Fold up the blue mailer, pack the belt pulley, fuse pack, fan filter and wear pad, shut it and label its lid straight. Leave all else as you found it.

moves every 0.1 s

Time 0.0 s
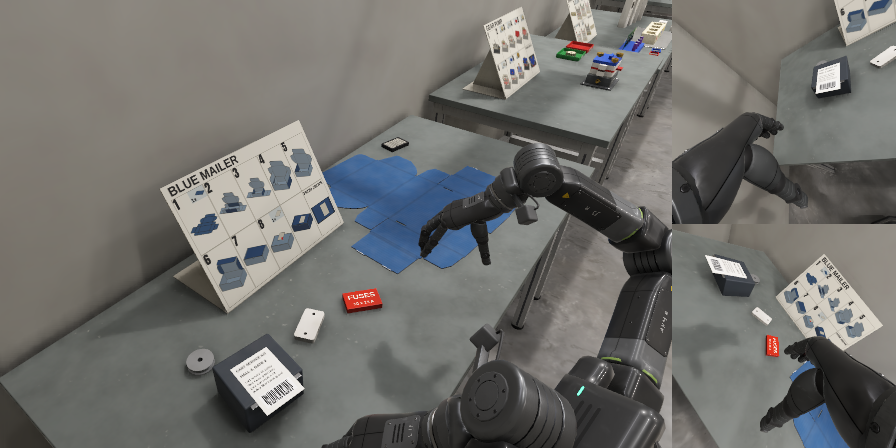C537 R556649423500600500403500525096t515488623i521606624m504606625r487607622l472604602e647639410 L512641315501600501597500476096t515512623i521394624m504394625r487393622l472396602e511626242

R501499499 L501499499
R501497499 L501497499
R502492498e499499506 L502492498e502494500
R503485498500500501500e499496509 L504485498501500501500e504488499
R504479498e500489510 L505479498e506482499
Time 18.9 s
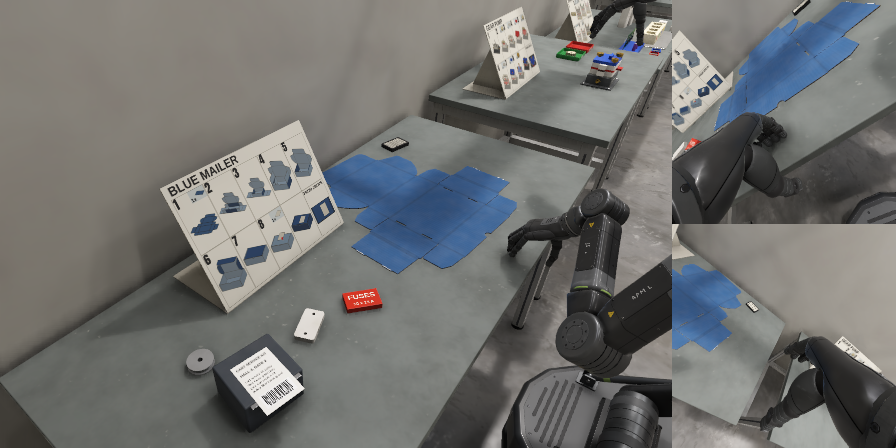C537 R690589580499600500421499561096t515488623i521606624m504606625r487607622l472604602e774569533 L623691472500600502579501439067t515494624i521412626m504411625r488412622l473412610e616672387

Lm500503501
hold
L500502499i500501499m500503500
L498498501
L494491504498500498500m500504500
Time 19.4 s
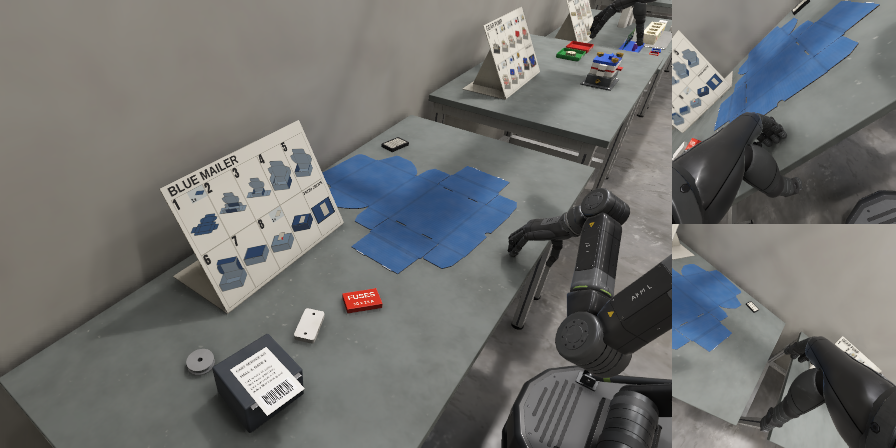C537 R690589580499600500421499561096t515488623i521606624m504606625r487607622l472604602e774569533 L623690472500600501579500439065t515494624i521413625m504414625r488412622l473412610e616672388

L487486510498500497500m500502500
L482486516498501497500i500500501m500499500
L478491520499502498500m500498500
L476495521499502499500m500498500
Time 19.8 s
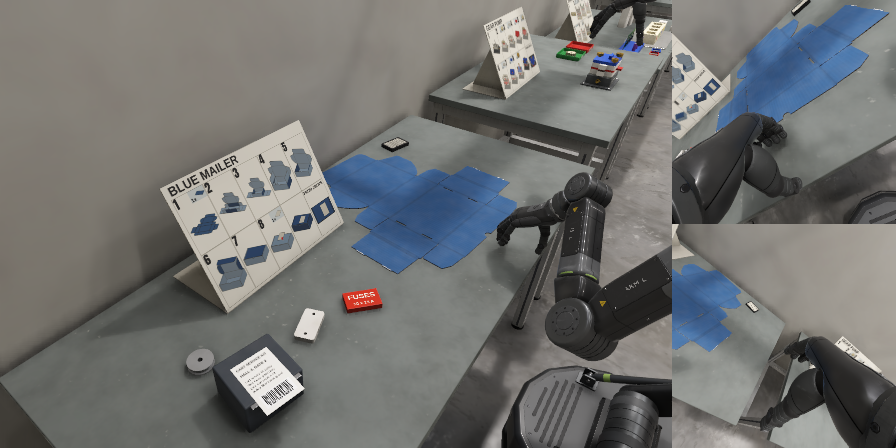C537 R690589580499600500421499561096t515488623i521606624m504606625r487607622l472604602e774569533 L616686478503600498578496438065t515493624i521413626m504414625r488412622l473412610e613670394

L475498522499502499500e488490516
L474498524499502499500
L472498525500502499500
L471499526500501499500
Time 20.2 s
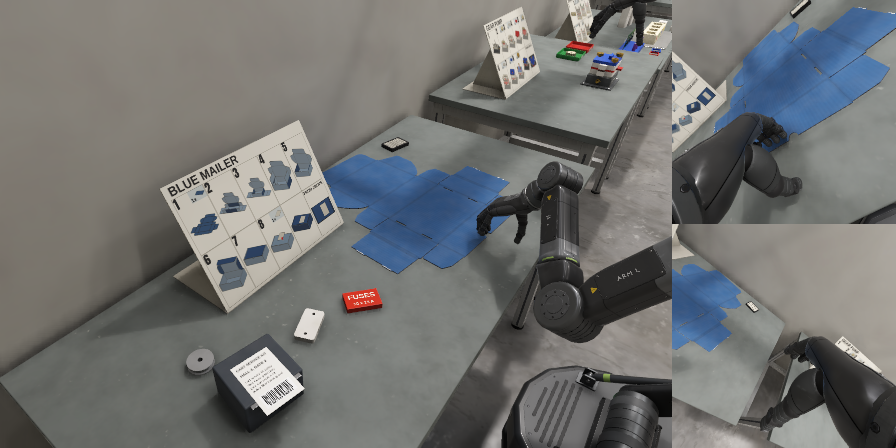C537 R690589580499600500421499561096t515488623i521606624m504606625r487607622l472604602e774569533 L605685488505600497576494436065t515493624i521413626m504413625r488412622l473412610e608666401

L470499525500501499500
L470499525499502499500
L470498525500502499500
L470499525500502499500
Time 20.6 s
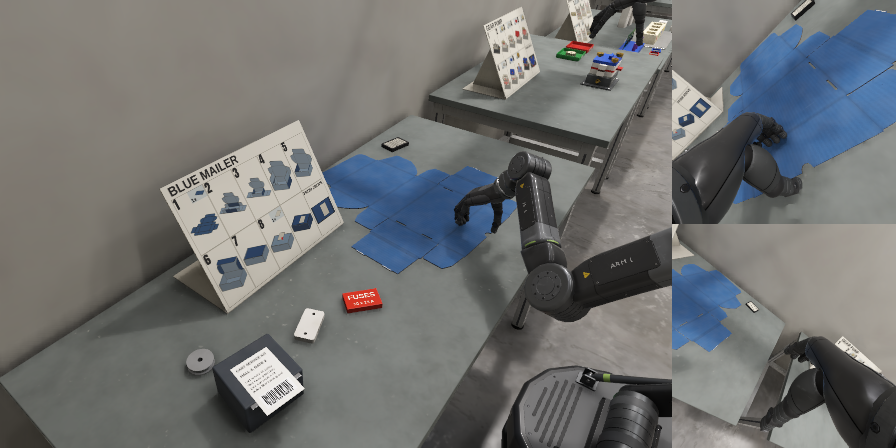C537 R690589580499600500421499561096t515488623i521606624m504606625r487607622l472604602e774569533 L593685499507600495575492434065t515493624i521413626m504413625r488412622l473412610e605661409

L470499525500502499500
L470499524
L471500523500501500500
L472503521500501500500e494483520
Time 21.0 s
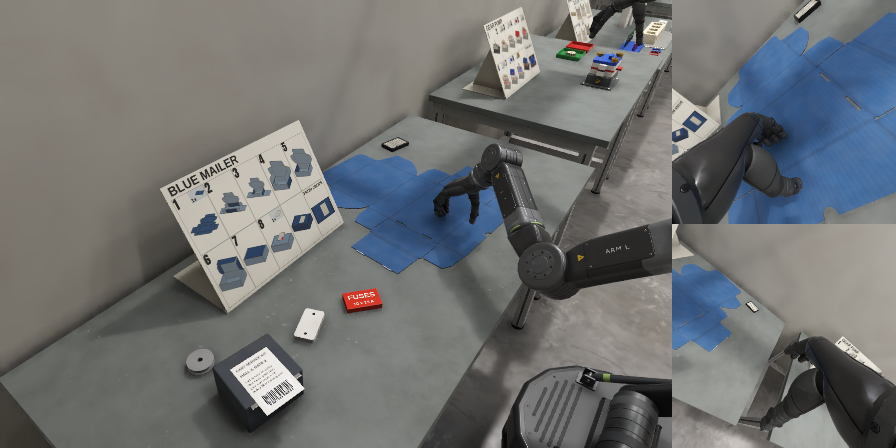C537 R690589580500600500421499561096t515488623i521606624m504606625r487607622l472604602e774569533 L582685509508599494573490432065t515493624i521413626m504413625r488412622l473412610e603655418

L476505517
L481506513
L489505507
hold
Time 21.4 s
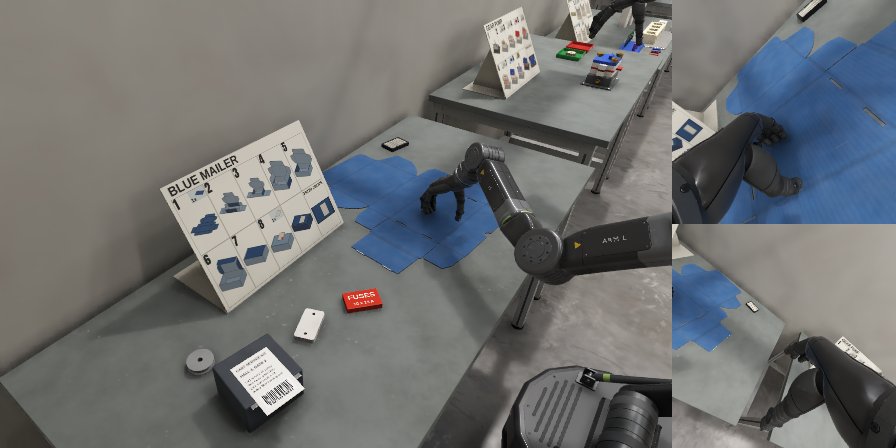C537 R689589580500600500421499561096t515488623i521606624m504606625r487607622l472604602e774569533 L575688514508599494573490432065t515493624i521413626m504413625r488412622l473412610e602651423

L499500499
hold
hold
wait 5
L500501499
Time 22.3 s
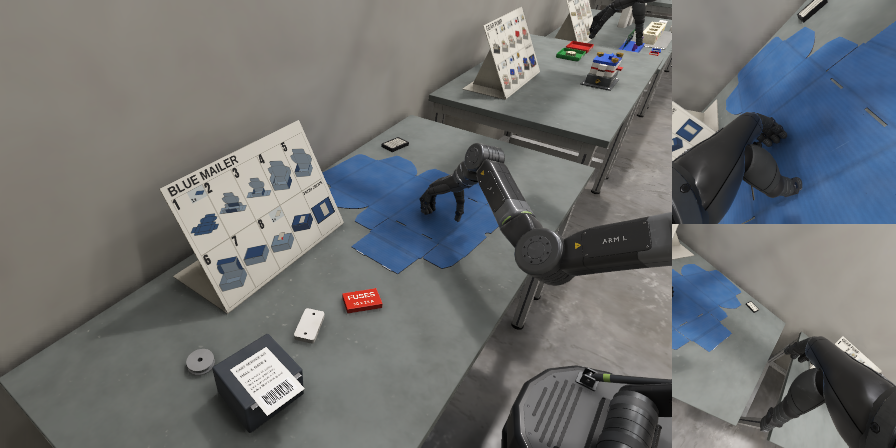C537 R690589580500600500421499561096t515488623i521606624m504606625r487607622l472604602e774569533 L575688514508600494573490432065t515493624i521413626m504413625r488412622l473412610e602651423

L500502499
L500502499
L500502499
L501503499
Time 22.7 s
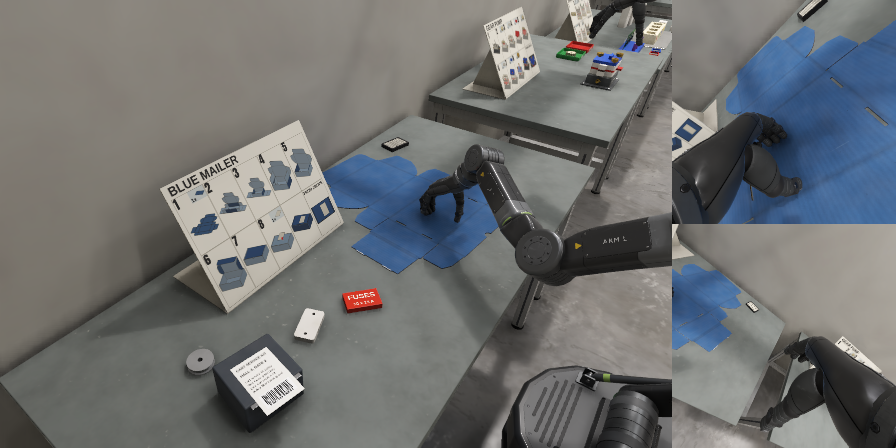C537 R690589580500600500421499561096t515488623i521606624m504606625r487607622l472604602e774569533 L575689514507600494573491432065t515493624i521414626m504413625r488412622l473412610e603651423

L500499499
hold
Li500499499
Li500500499
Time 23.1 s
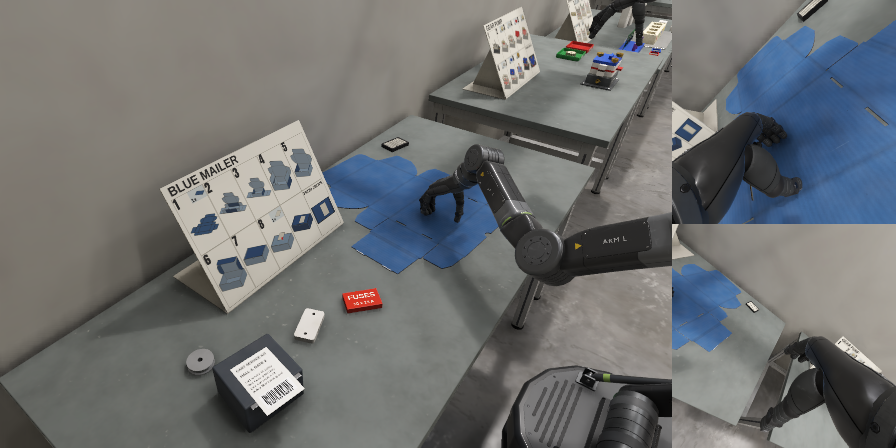C537 R689589580500600500421499561096t515488623i521606624m504606625r487607622l472604602e774569533 L575689514507600494573491432065t515493624i521413625m504413625r488412622l473412610e603651423

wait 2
Li500500501
L501500499501500500500m500499500
L501502499
L500503499
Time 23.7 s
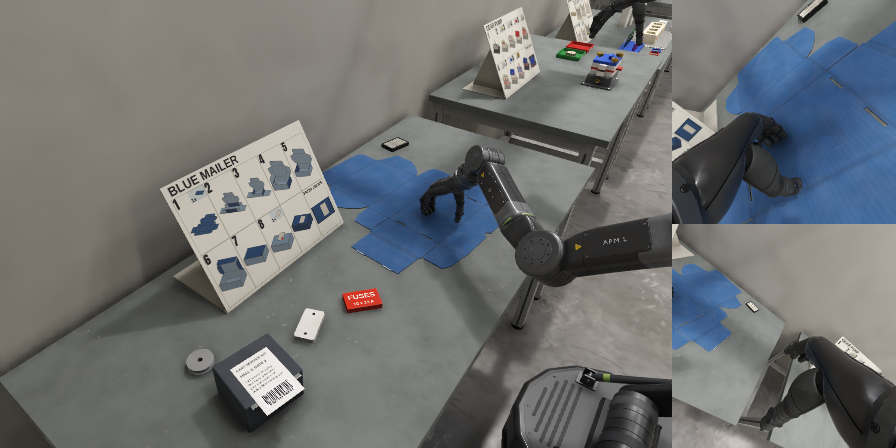C537 R690589580500600500421499561096t515488623i521606624m504606625r487607622l472604602e774569533 L575689514507600495573491432066t515493624i521413626m504413625r488412622l473412610e603652423

L500503499500501500500
L502503497
L504503496
L507503494499499500500i501500499m500501500
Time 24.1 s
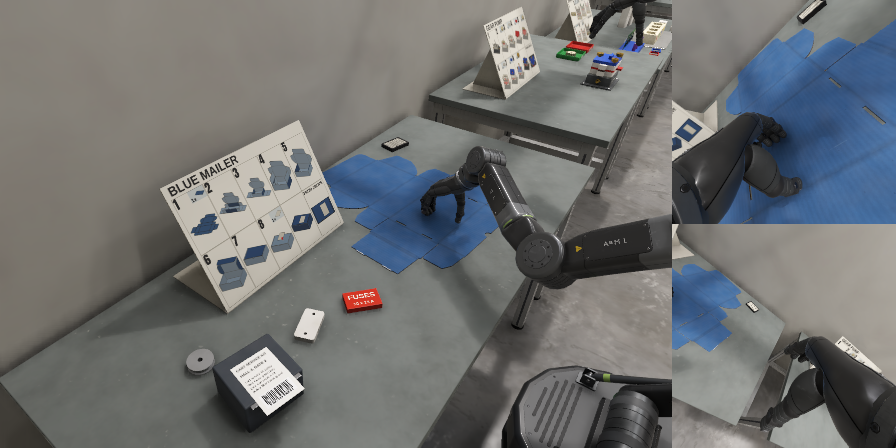C537 R690589580500600500421499561096t515488623i521606624m504606625r487607622l472604602e774569533 L576689514506600496572492432067t515493624i520411626m504412625r488412622l473412610e603652422

L511503491
L513503489499499499500i501502500
L513502489m500502501
L512502490
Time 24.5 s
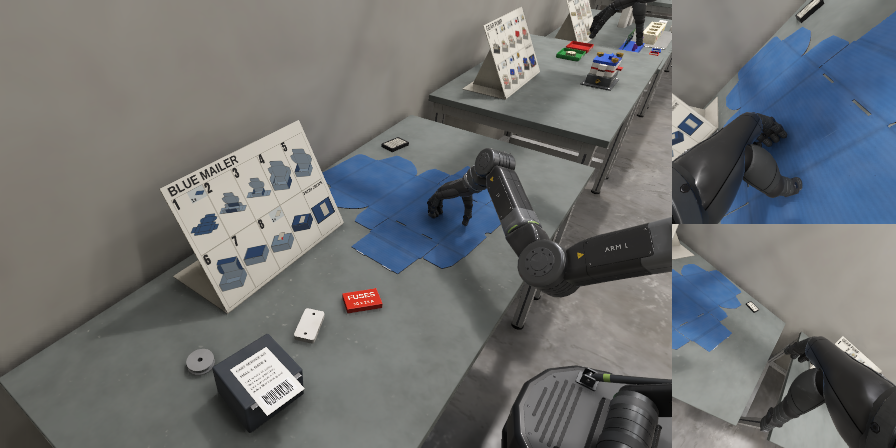C537 R690589580499600500421499561096t515488623i521606624m504606625r487607622l472604602e774569533 L580689511506600496573493432066t515493624i522413625m504411625r488412622l473412610e604655419

L512502490
L512503490499499499500i499500500m500503501
L513503489m501504500
L513503489
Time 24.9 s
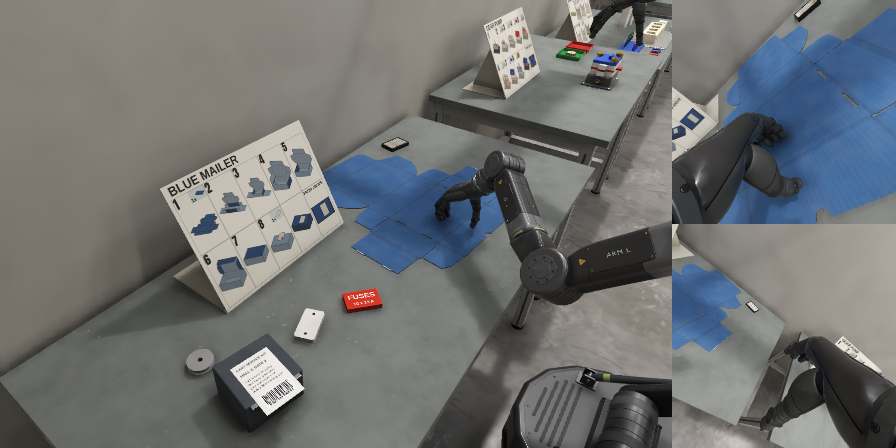C537 R690589580500600500421499561096t515488623i521606624m504606625r487607622l472604602e774569533 L584689508506600496574493433067t515493624i521413625m504411626r488412622l473412610e604657416

L513503489499499499500
L513502490m500504500
L512502490
L510502491
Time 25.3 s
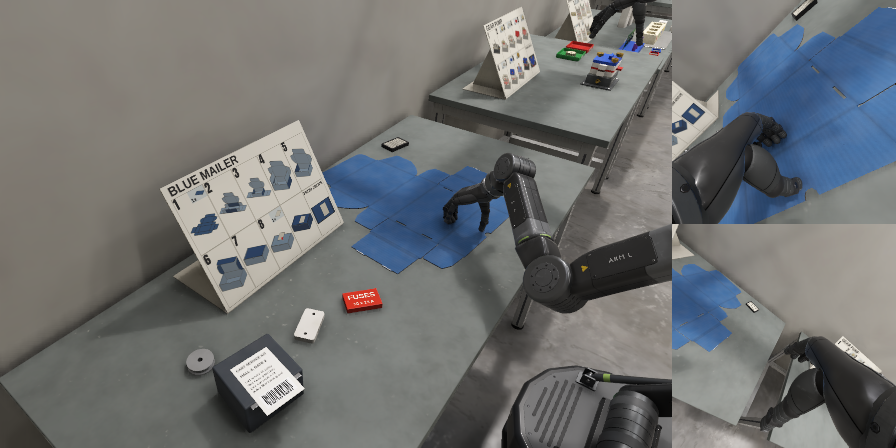C537 R690589580500600500421499561096t515488623i521606624m504606625r487607622l472604602e774569533 L590689504506600496575493434065t515493624i521412625m504415625r488412622l473412610e606660413

L508502493i501501500m500501501
L506502495
Lm499500501
Lm499500500
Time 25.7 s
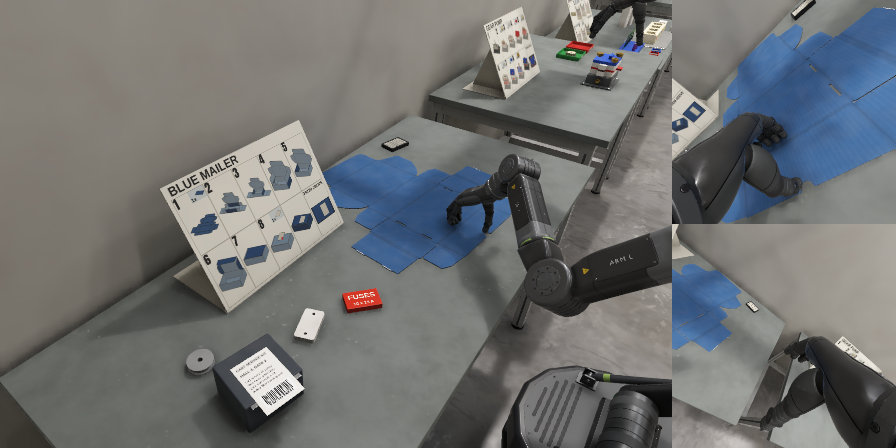C537 R690589580499600500421499561096t515488623i521606624m504606625r487607622l472604602e774569533 L591689503506600496575493434065t515493624i522413625m504413626r488412622l473412610e606661412

hold
Lm500501500
L499501498
L497497499499503499500
L494493500499507499500
L490492502500512500500
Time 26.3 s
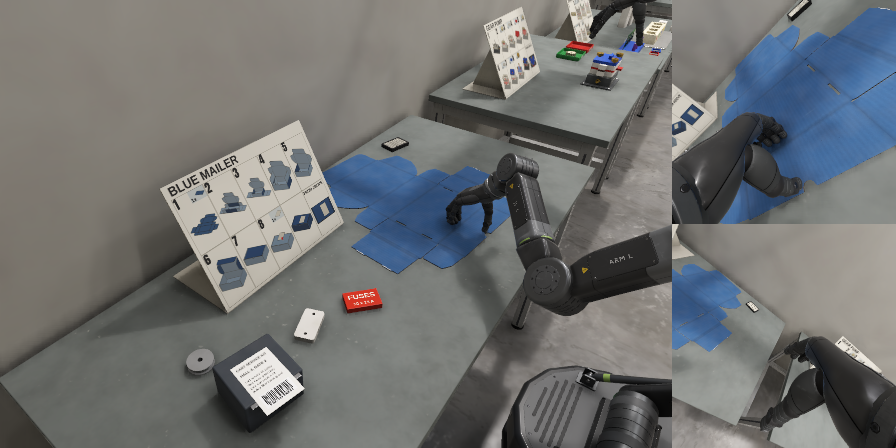C537 R690589580499600500421499561096t515488623i521606624m504606625r487607622l472604602e774569533 L590688503507600495572492431065t515493624i522413625m504414626r488412622l473412610e605660412

L486494503501515500500m500499500
L483497503501516500500
L480498504501516500500
L480499505501516500500
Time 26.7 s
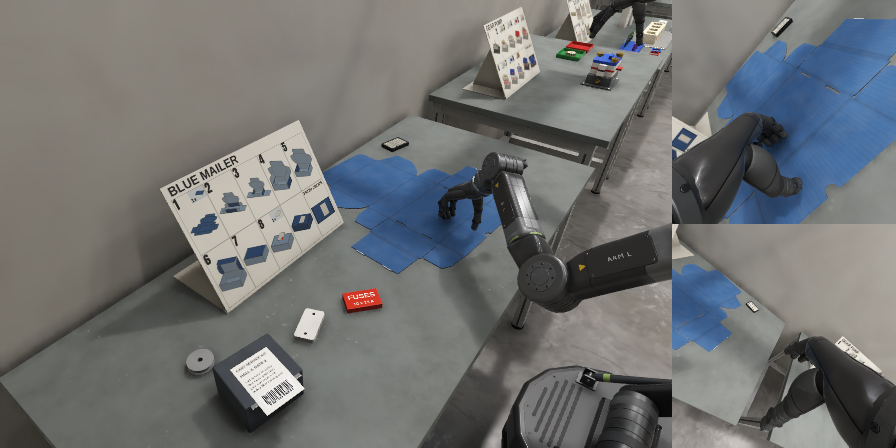C537 R690589580500600500421499561096t515488623i521606624m504606625r487607622l472604602e774569533 L584687504505600494555492417065t515493624i522413625m504413626r488412622l473412610e601656411

L478499505502516501500
L478499506502516501500
L477499506502516500500
L477499506502516500500
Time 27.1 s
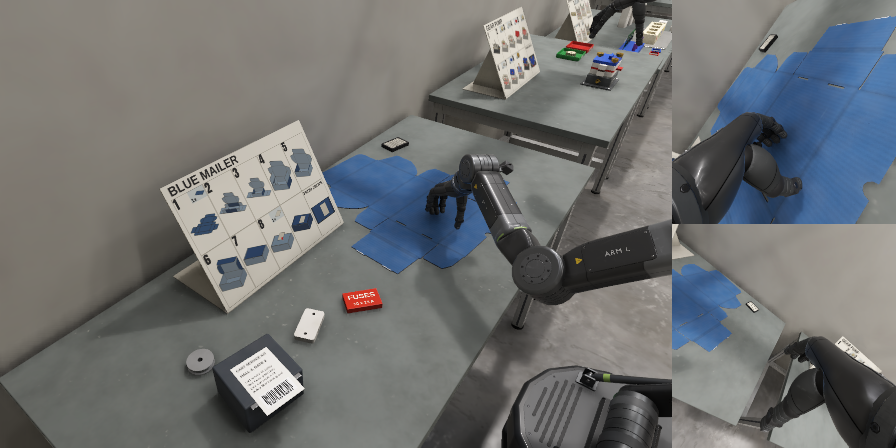C537 R690589580500600500421499561096t515488623i521606624m504606625r487607622l472604602e774569533 L575687507503600495535494407065t515493624i522413625m504413626r488412622l473412610e597652412

L477499505502516501500
L478500505501516501500
L479500505501515500500
L480500505502516500500
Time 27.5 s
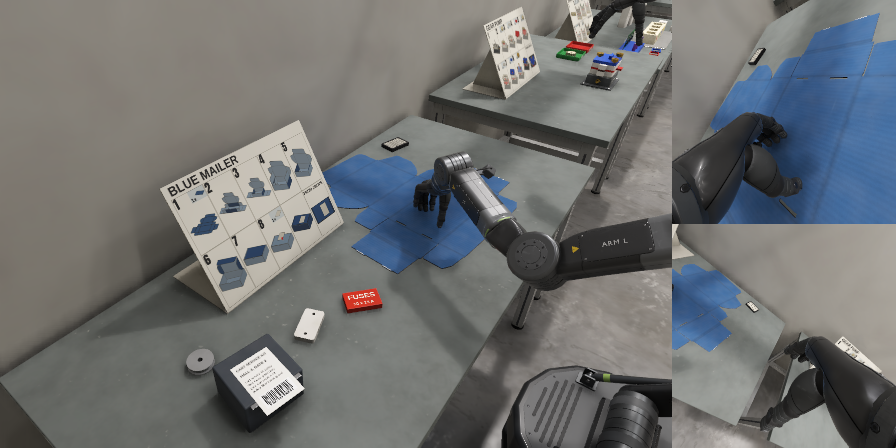C537 R689589580500600500421499561096t515488623i521606624m504606625r487607622l472604602e774569533 L566687510502600496514495401065t515493624i522413625m504413626r488412622l473412610e594646416

L482501503502515501500
L487505502501513501500
L492507501500509501500
L496505500
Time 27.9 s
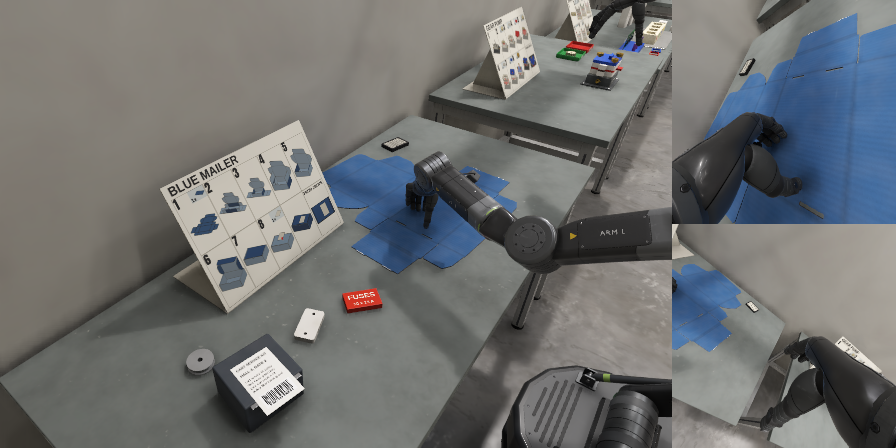C537 R689589580500600500421499561096t515488623i521606624m504606625r487607622l472604602e774569533 L560689511501600497496497400065t515493624i522413625m504413626r488412622l473412610e594641422

hold
Lm500499500
hold
hold
L500501498501500499500
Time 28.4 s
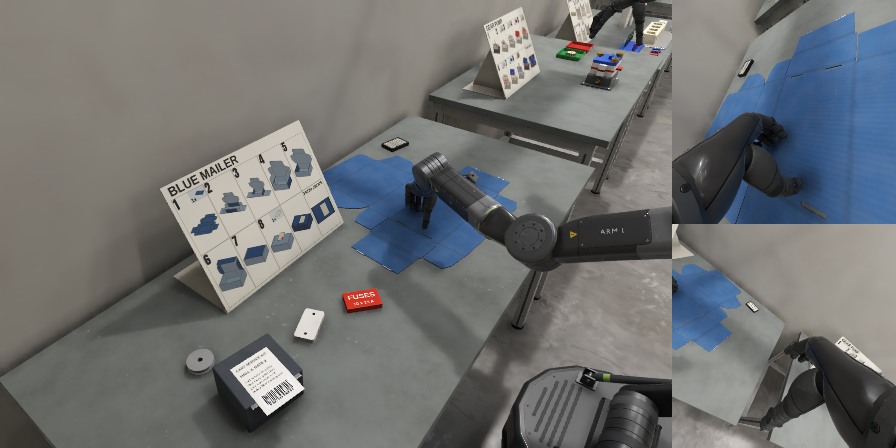C537 R689589580500600500421499561096t515488623i521606624m504606625r487607622l472604602e774569533 L560689512500600497495497400065t515493624i522413625m504413625r488412622l473412610e594641422

L500502498
L500503498501500499500
L500504498501500500500
L500505498
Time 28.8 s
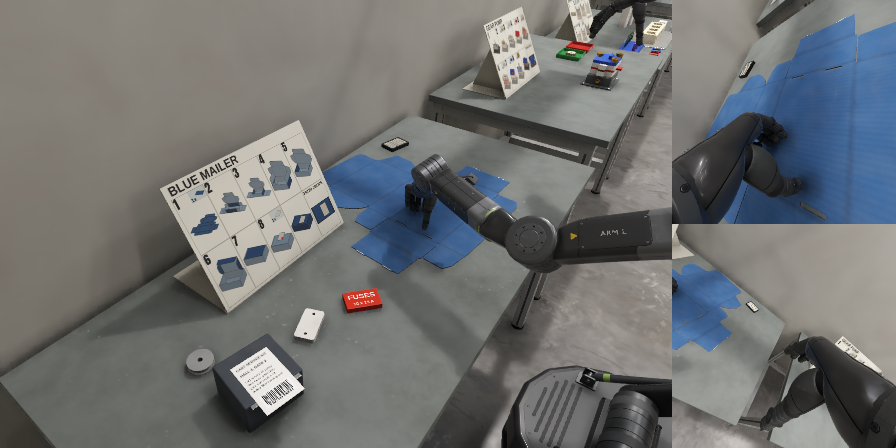C537 R690589580500600500421499561096t515488623i521606624m504606625r487607622l472604602e774569533 L560690512501600499495499400065t515493624i522413625m504413625r488412622l473412610e594642421

L500506498i499500500
L500507498m500499501
hold
hold
L500508498t501500500i500499500m500498501
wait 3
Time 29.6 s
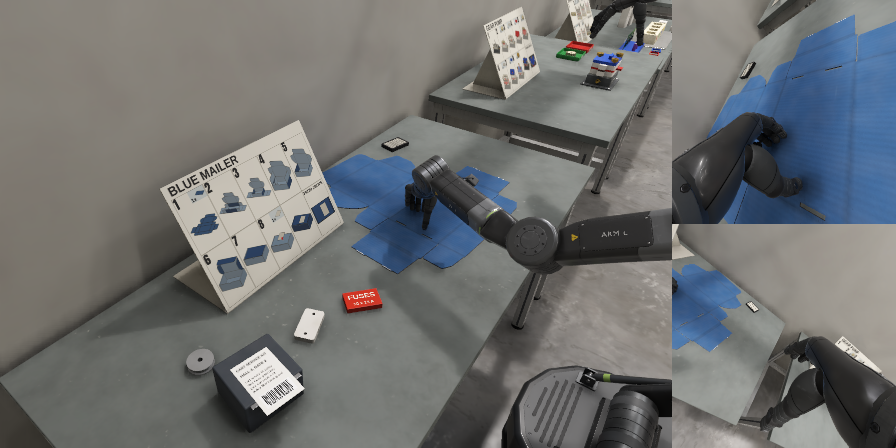C537 R690589580499600500421499561096t515488623i521606624m504606625r487607622l472604602e774569533 L560690512501600500495500400065t515494624i521413625m504414625r488412622l473412610e595642421

R497500500499500501500
R495501499498501503500
R492504499496503505500 Lt501499500m499497501
R489506499494505508500
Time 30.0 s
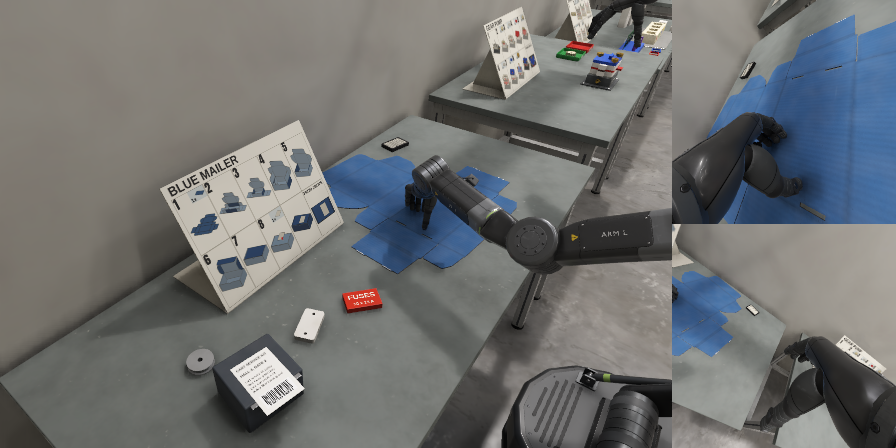C537 R688590579494600497423498564096t515488623i521606624m504606625r487607622l472604602e774570533 L560690512501600500495500400065t515494624i521413625m504413625r488412622l473412610e595642421

R485508498491506511500e501510504
R481509498488507513500
R478509497485508515500
R475510496482510518500e501520508 Lm500497502
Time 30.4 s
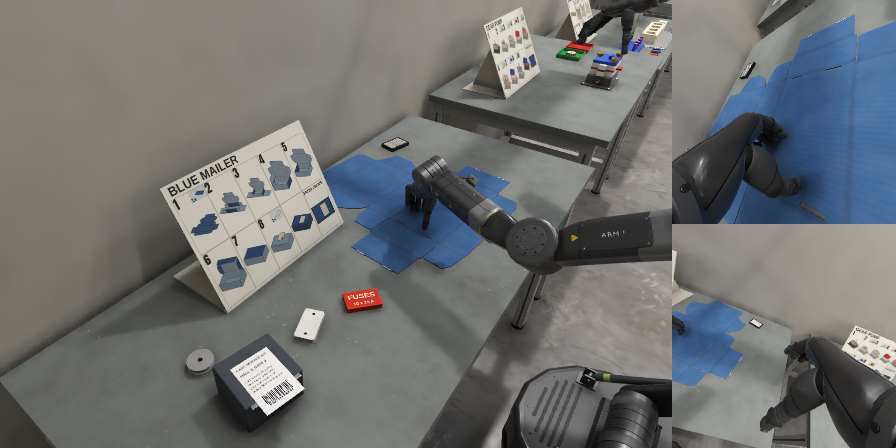C537 R680593578474595481431495572096t515488623i521606624m504606625r487607622l472604602e774575535 L560690512501600500494500400065t515494624i521413625m504413625r488412622l473412610e594642421

R473510496480511520500e502523508
R470509495476512522500e501526509
R468508495472513523500e499529510 Lm499496502
R468506495468514524500e498531509
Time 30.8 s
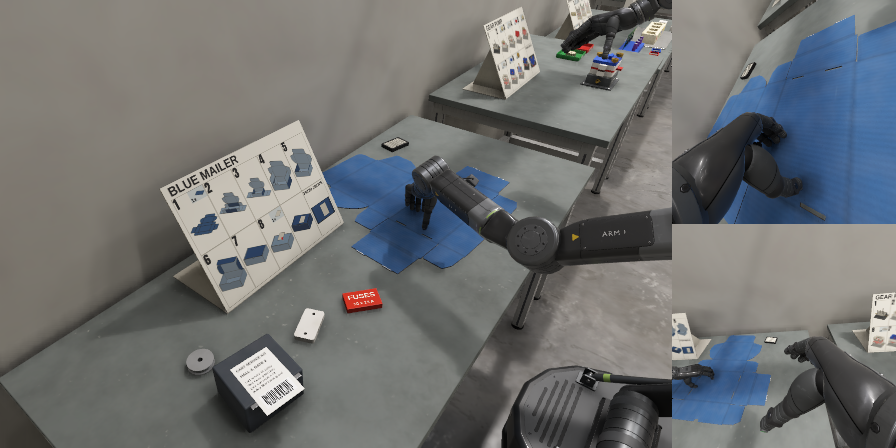C537 R667596575443571459445503583096t515488623i521606624m504606625r487607622l472604602e775584539 L560690512501600501495501400066t515494624i521413625m504414625r488412622l473412610e595642421

R467505496464514525500e497533509
R467502497461514526500
R468501499457514526500 Lm499495501
R469501500453513525500 Lt501499501
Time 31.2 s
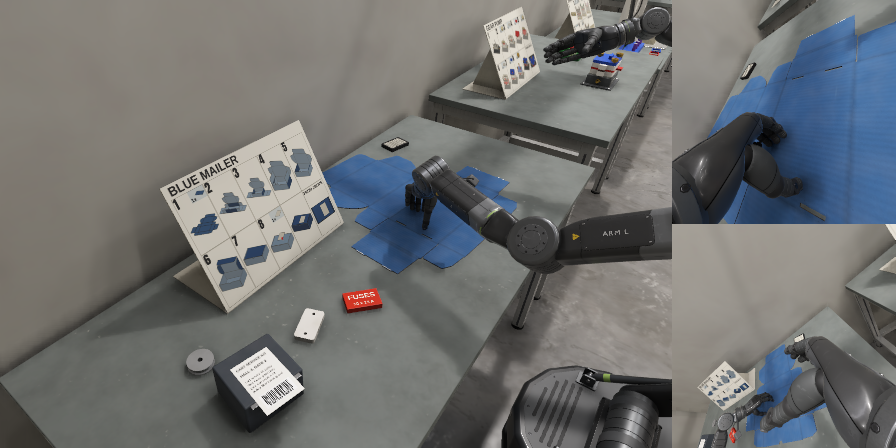C537 R654595574417518447455533583096t515488623i521606624m504606625r487607622l472604602e773597542 L560690512501600501494501400066t515494624i521413625m504414625r488412622l473412610e595642421

R471501502449512525500
R472502504446511526500
R475506507443510525500 Lt501499500
R477510508441508524500 Lm500494501
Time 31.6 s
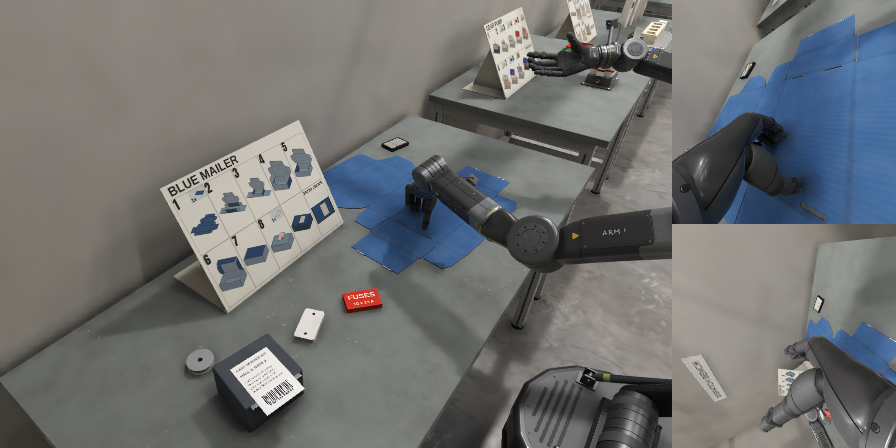C537 R644594577416454472446568550096t515488623i521606624m504606625r487607622l472604602e768614545 L560690512501600500494500400065t515493625i521413625m504414625r488412622l473412610e595641421

R478515508439506524500
R478521507437504524500
R478527505437503523500
R477533501436502522500e475538497
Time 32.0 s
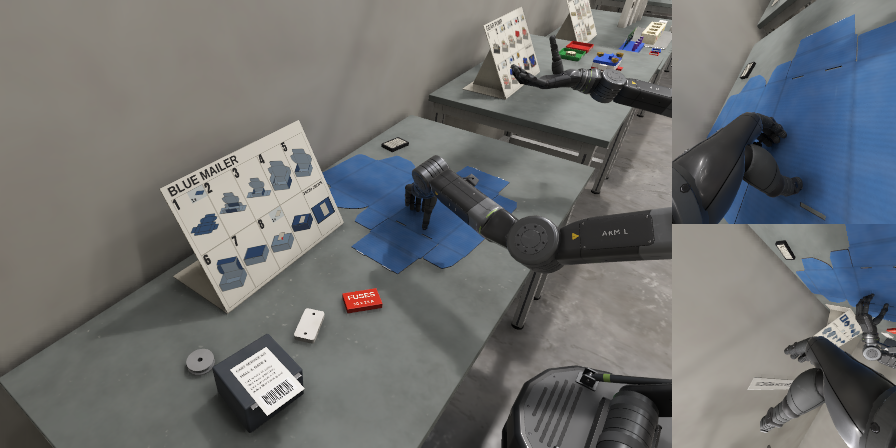C537 R636602582437429532423564492096t515488623i521606624m504606625r487607622l472604602e759629545 L560690512501600500495500400065t515493625i521413625m504413625r488412622l473412610e595642421

R477537496436501522500e474535496
R476542492436501523500e473533494 Lm499494502
R476544489437502523500e470531493
R477547485437504522500e469528492
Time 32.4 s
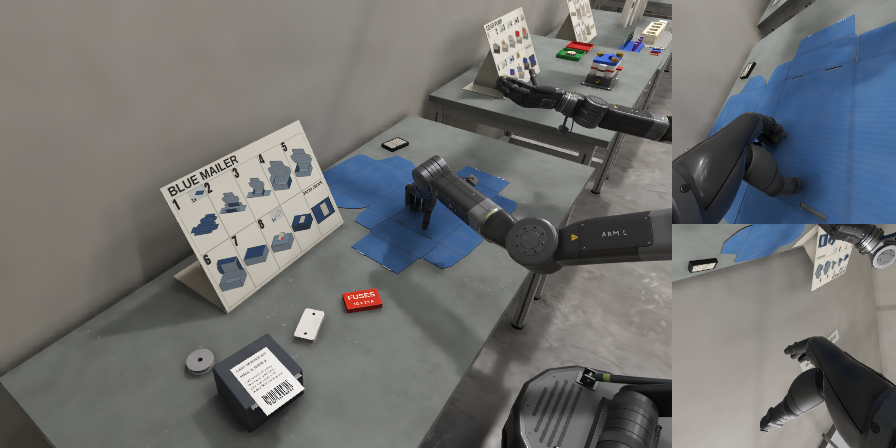C537 R628621581457465583410511459096t515488623i521606624m504606625r487607622l472604602e748643542 L560690512501600500495500400065t515493625i521413625m504414625r488412622l473412610e595642421

R477549478439506520500e468526492 Lm499493501
R478549471441508518500e467522491
R479549464445508516500e467520490
R480545458449509514500e468517490
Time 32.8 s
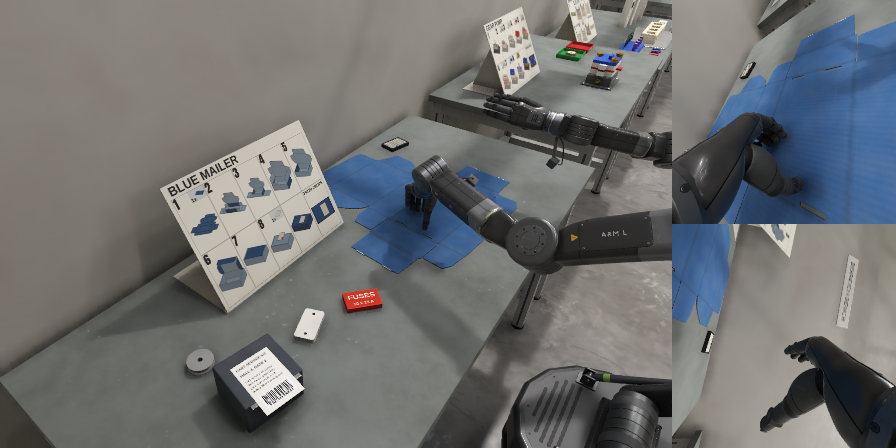C537 R620643569468529590410461481096t515488623i521606624m504606625r487607622l472604602e735653539 L560690512501600500495500400065t515493625i521413625m504413625r488412622l473412610e595642421

R482542453452509512500e468515490
R485537449456510510500e468513489 Lt500500499
R488533448460510507500e470511489
R491528448464511505500e471509489 Lm499493502
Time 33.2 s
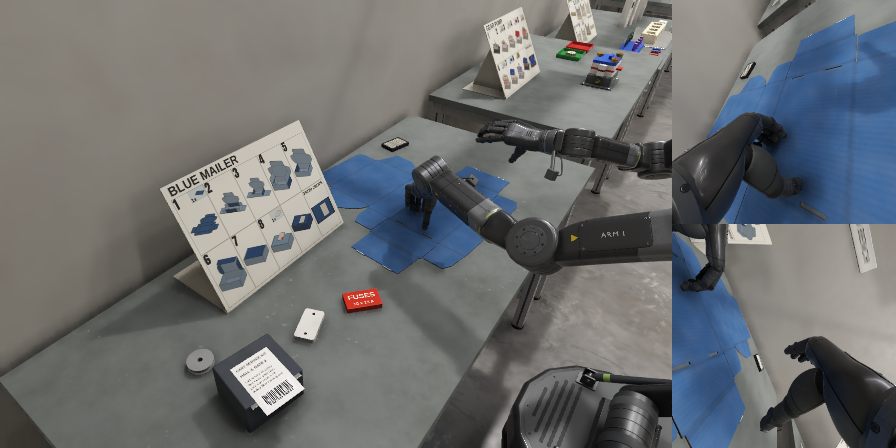C537 R614659548472572564417449521096t515488623i521606624m504606625r487607622l472604602e722658535 L560690512501600500495500400066t515493624i521412625m504413625r488412622l473412610e595642421

R494524450468511503500e473507489 Li500501500
R496520452472510502500e475506490
R498516457476510501500e477505490 Lt500500501
R500512461479509500500e480504491
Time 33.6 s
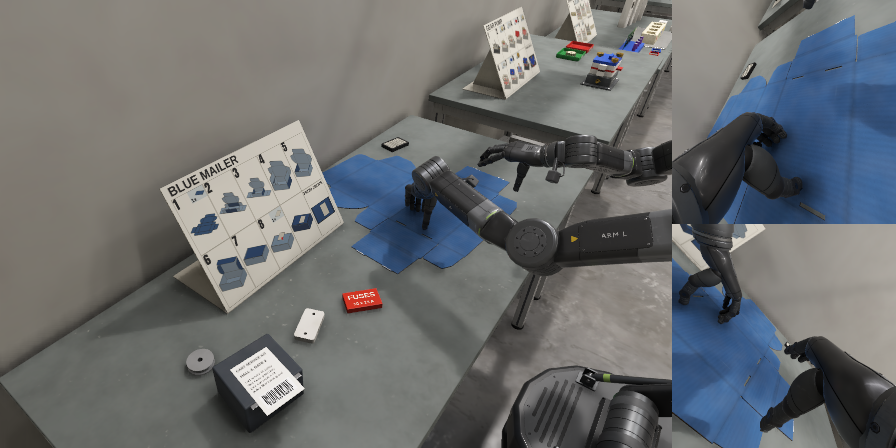C537 R613668529477590537424459550096t515488623i521606624m504606625r487607622l472604602e712661530 L560690512501600501495501400065t515493624i521413625m504413625r488412622l473412610e595642421

R501509466483508499500e483502492 Lt499500501
R502508471486507499500e485502493
R502505477489506499500e488501495 Lm498492501
R502504482492504499500e491501496
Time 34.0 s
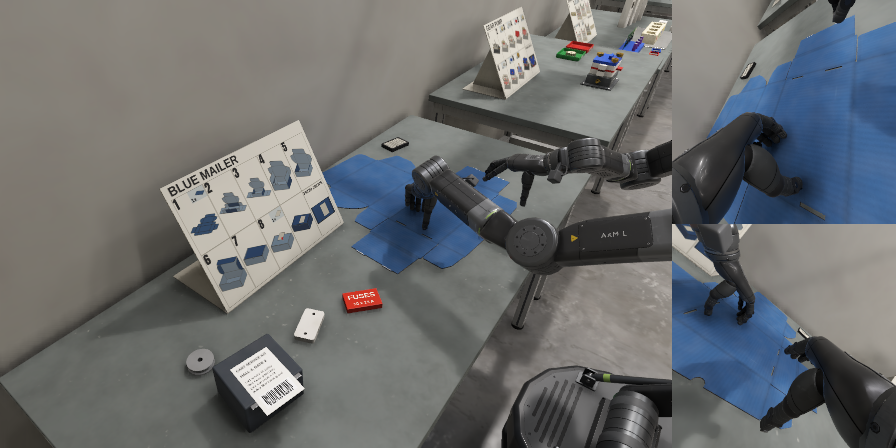C537 R614671517480596522429471564096t515488623i521606624m504606625r487607622l472604602e706662527 L560690512501600500495500400065t515493625i521413625m504413625r488412622l473412610e595642421

R501502488495503499500e493500497
R501502493497502499500e496501498 L500508499
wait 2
Lt499501500
hold
Lm499493502
hold
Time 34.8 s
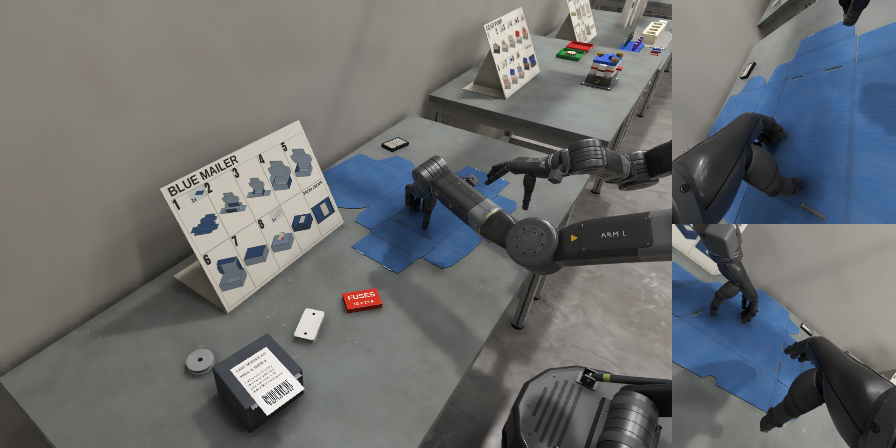C537 R614672514481596519430473566096t515488623i521606624m504606625r487607622l472604602e704662527 L560690512501600500495500400065t515493625i521413625m504413625r488412622l473412610e595642421

Lm500493501
Ri499500500m500493500r500499500
Ri497500500m500467494r500480501l501492504
Ri495500500m501444473r501448487l503463506
Ri495500500m502448456r502437457l507439486 Lt499501499
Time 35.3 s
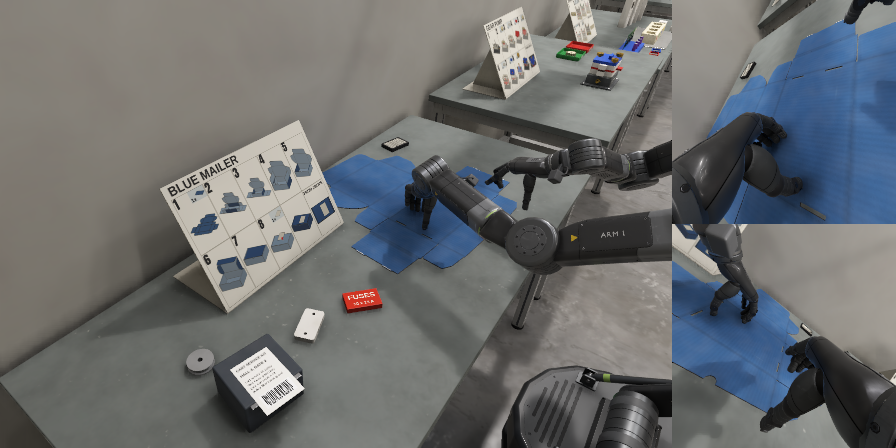C537 R614672514481596519430473566080t515488623i517605624m505561611r488570617l473581609e704662527 L560690512501600500495500400065t515493625i521413625m504413625r488412622l473412610e595642421

Rm502471460r502456447l507444457
Rm501491477r502484459l505472452
Rm501497492r501498486l501496471 L501507498t499501500
Rm500499494r500500498l500501493
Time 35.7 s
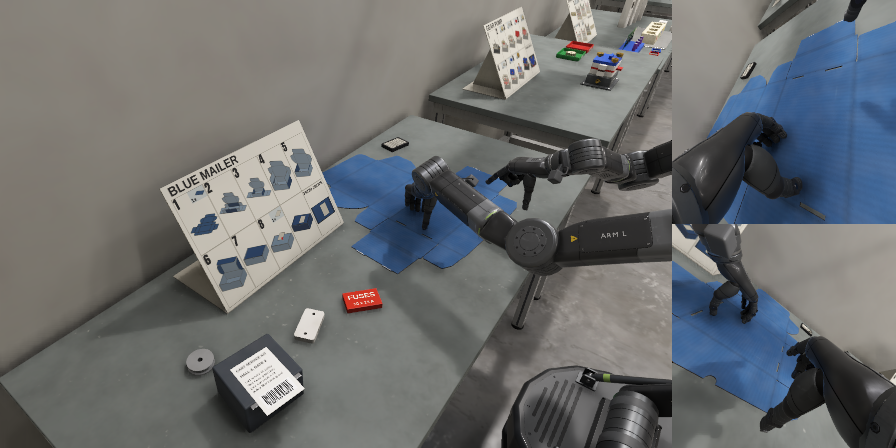C537 R614672514481596519430473566071t515488623i515605624m506543578r490540569l479539562e704662527 L560690512501600501495501400066t515493624i521413625m504412625r488412622l473412610e595642421

Rm500500496r500500498l500500498 Lm499493502
Rr500501497l500500498
Rl500500498
Rr500500498
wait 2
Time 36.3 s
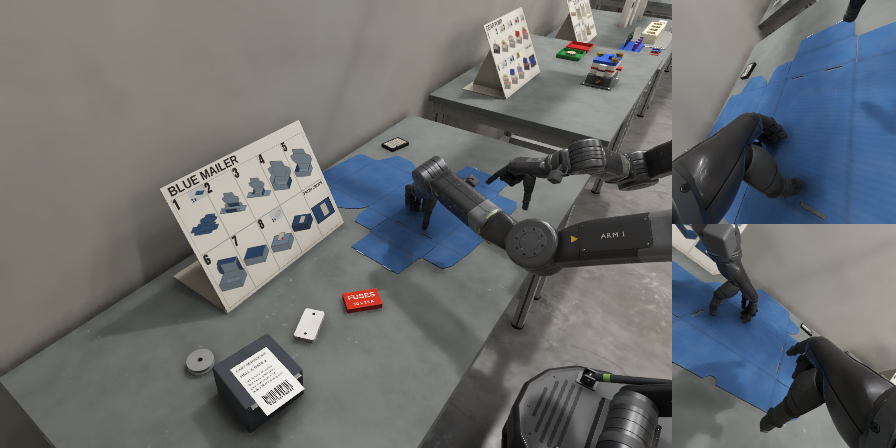C537 R614672514481596519430473566072t515488623i515605624m506543575r490540566l479539560e704662527 L560690511501600501495501400066t515494624i521413625m504412626r488412622l473412610e595643421

hold
Lt499500501
hold
hold
hold
Lt500501500
Lm500494501
hold
Lt500501499
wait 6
Lm499495501
hold
R500500500t500504501i500490502
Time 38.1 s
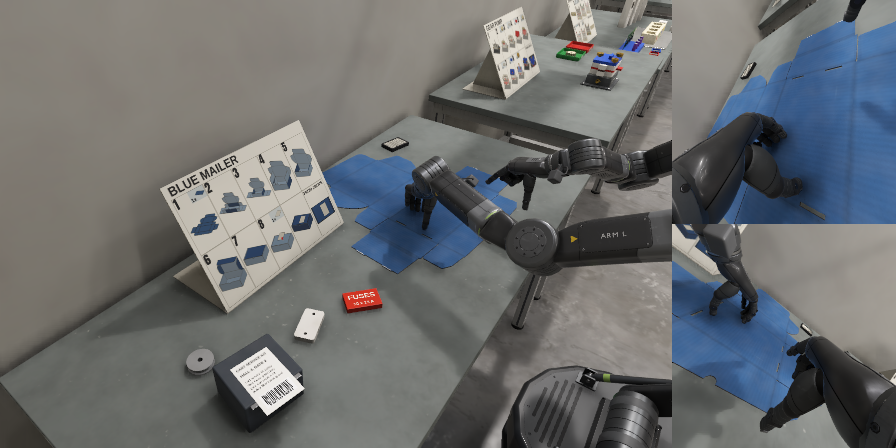C537 R614672514481596519430473566071t515488623i515605624m506543575r490540566l479539560e704662527 L560690512501600501495501400066t515494624i521413625m504412625r488412622l473412610e595642421

R500502499t500510501i500484501
R500505499t500511501i500484497 Lt500500501
R500509499t500512500i500488491
R501511500t500510496i501489484
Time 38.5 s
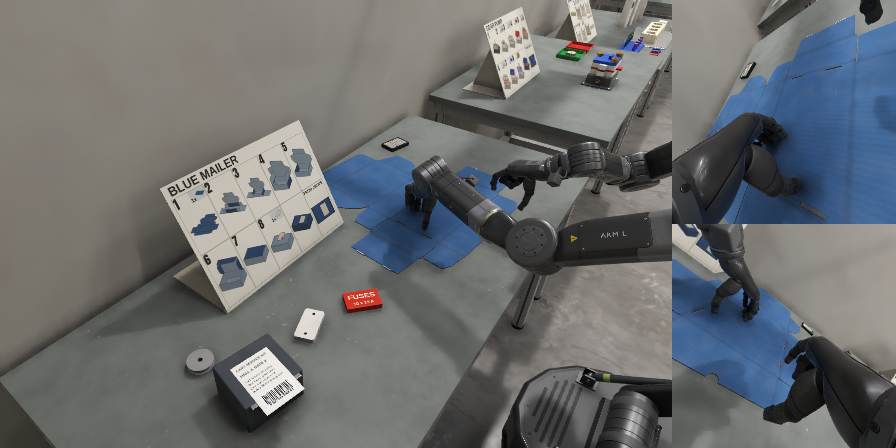C537 R614675514481596519430474566048t515501624i515585619m506543575r490540566l479539560e705663526 L560690512501600500495500400066t515494625i521413625m504412625r488412622l473412610e595642421

R501511499t500512488i501489486
R500510499t500512483i501490491 Lt500499500
R500510499t500509486i500497497
R500511499499500500500t500508492i500497499
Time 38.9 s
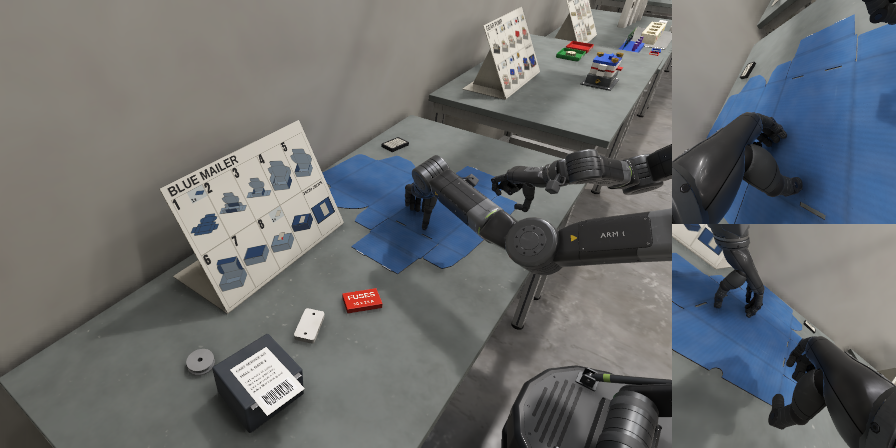C537 R615679514481596519430473566028t516515608i516574607m506543575r490540566l479539560e707664525 L560690511501600500495500400066t515493625i521413625m504412625r488412622l473412610e595642421

R501511499t500505500i501495499m500500499r500500499l500500499
R501511500t500499500i500499500m500500499r500501500l500501500
R500511500t501503499m500500499
R500510499t501509497i501493498m500500499r500500499l500500499 Lt500500499m500496501
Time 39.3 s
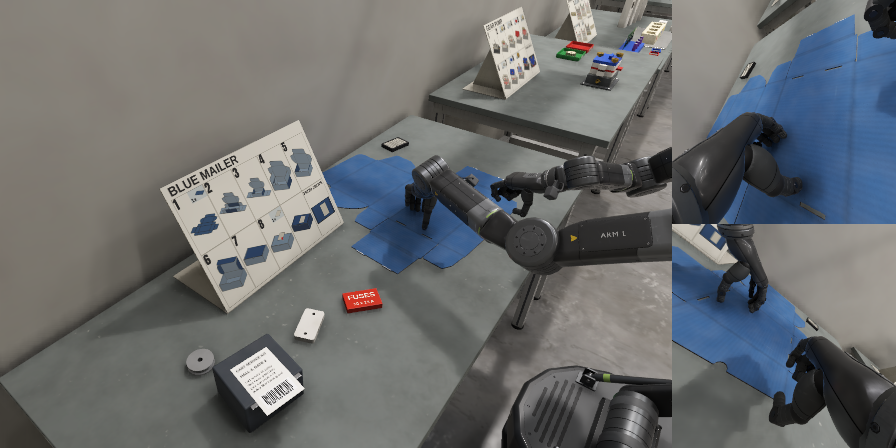C537 R615684513481597518430474567024t516519607i517573607m506544574r490541566l479539560e709665524 L560690511501600500495500400066t515493625i521413625m504412625r488412622l473412610e595642421

R500508499t500499499i500500501m500500501r500499500l501500500
R500505499t501500500i500501501m500500501
Rt500498500r500500501l500500501 Lm500496502
Rt500501500 Li500499500
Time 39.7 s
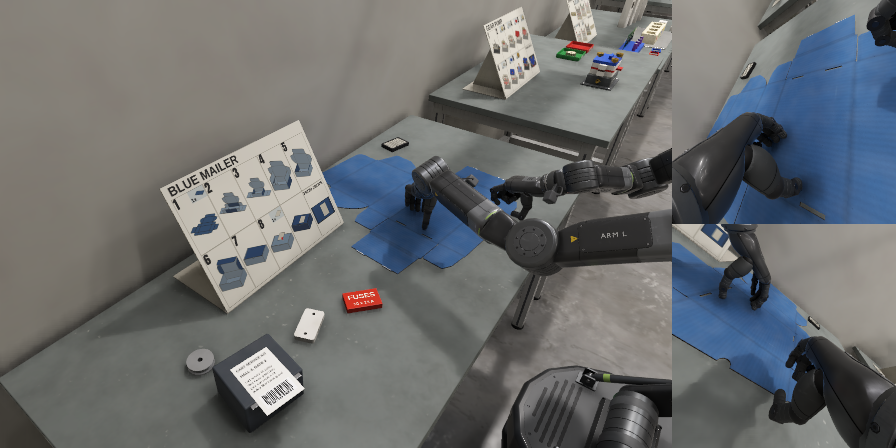C537 R615685513481597518430474567022t517521606i517572608m506543574r490540566l479539560e710666524 L560690512501600501495501400066t515494624i521413625m504412625r488412622l473412610e595642421

L501508499
Lt500499501m499496502
Lm499496502
R500501501 L501508498
R499503501
R499504502499500499500 Lt500498500
